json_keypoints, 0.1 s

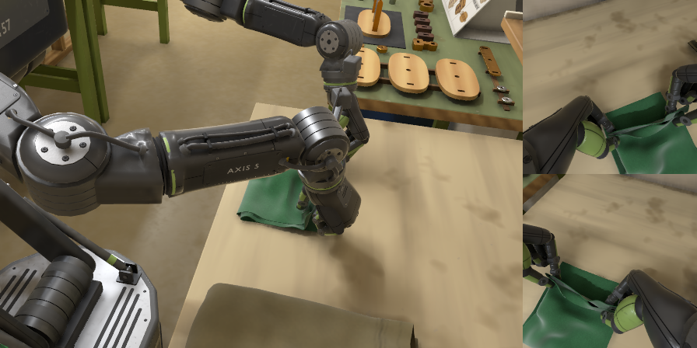R 602 -79 830, -43 41 -80, 88 1 -47, 0, tips 14 29 124, 18 45 124, 6 44 66, -10 42 59, -22 41 53. L 614 49 831, -43 -40 -81, -88 0 47, 0, tips 15 -30 125, 18 -45 124, 6 -44 66, -10 -42 59, -21 -41 54. Base. Camera 590 -699 1383, -10 78 -62, 98 17 6
{"right": {"points": [653.8, -127.6, 926.8, 592.9, -78.9, 835.0, 610.8, -78.8, 825.5], "thumb": [13.8, 29.2, 124.3], "index": [17.7, 44.9, 123.5], "middle": [6.4, 43.9, 65.9], "ring": [-9.6, 42.1, 58.6], "little": [-21.6, 40.5, 53.0]}, "left": {"points": [665.4, 97.1, 928.3, 605.0, 48.8, 836.0, 622.6, 48.8, 826.6], "thumb": [15.3, -29.9, 124.5], "index": [18.2, -44.8, 123.5], "middle": [6.5, -43.9, 65.9], "ring": [-10.0, -41.5, 59.3], "little": [-21.5, -40.8, 53.6]}, "base": [0.0, 0.0, 0.000]}

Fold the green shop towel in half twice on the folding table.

{"right": {"points": [653.7, -128.1, 927.2, 593.0, -79.3, 835.4, 610.6, -79.2, 826.0], "thumb": [14.9, 34.5, 123.3], "index": [18.7, 41.8, 122.5], "middle": [6.4, 43.9, 66.6], "ring": [-9.7, 42.1, 58.9], "little": [-20.8, 40.4, 53.3]}, "left": {"points": [665.4, 97.2, 928.3, 604.9, 48.8, 836.1, 622.6, 48.9, 826.7], "thumb": [15.1, -35.7, 123.3], "index": [18.0, -41.4, 121.9], "middle": [6.5, -43.8, 66.3], "ring": [-9.9, -41.7, 58.8], "little": [-21.2, -40.8, 53.7]}, "base": [0.0, -0.2, 0.000]}
